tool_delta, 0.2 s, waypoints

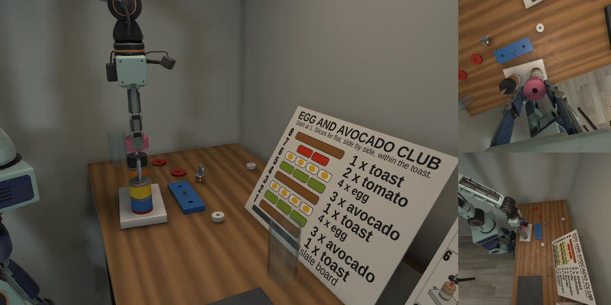R -213 236 768, 0 100 1, 30 1 -95, 50. Base. Camera 452, 0 34 94, 100 -1 0

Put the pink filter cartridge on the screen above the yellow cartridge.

R498504501499499500488 B500500500
